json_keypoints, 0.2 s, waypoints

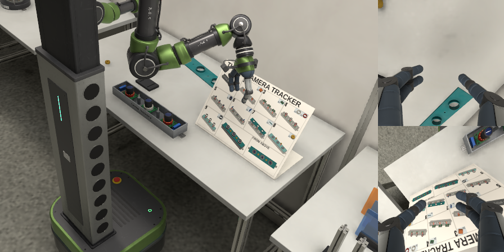R 293 -435 273, 0 0 -100, 39 92 0, 57, tips 0 -38 145, 12 37 147, -12 36 146. L 514 309 101, 0 -1 -100, 93 37 -1, 68, tips 0 43 146, 12 -42 147, -12 -42 147. Base. Camera -752 -1143 1123, 58 52 -63, 71 -70 8
{"right": {"points": [293.7, -435.0, 392.6, 278.5, -470.4, 272.6, 308.3, -399.6, 272.6], "thumb": [0.0, -37.5, 145.0], "index": [11.5, 36.8, 146.8], "middle": [-11.5, 36.0, 146.3]}, "left": {"points": [514.8, 309.7, 220.8, 555.2, 325.1, 100.6, 473.3, 292.8, 101.1], "thumb": [0.0, 42.9, 145.7], "index": [11.5, -42.3, 146.7], "middle": [-11.5, -42.1, 146.8]}, "base": [0.0, 0.0, 0.000]}

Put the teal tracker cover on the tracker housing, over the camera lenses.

{"right": {"points": [291.4, -435.5, 392.9, 276.4, -471.1, 272.8, 306.5, -399.8, 272.9], "thumb": [0.0, -37.3, 145.0], "index": [11.5, 37.3, 147.4], "middle": [-11.5, 36.1, 146.3]}, "left": {"points": [512.8, 309.2, 221.8, 553.4, 324.7, 101.6, 471.3, 292.4, 102.0], "index": [11.5, -42.4, 146.6], "middle": [-11.5, -42.4, 146.7]}, "base": [31.6, 1.1, 0.001]}
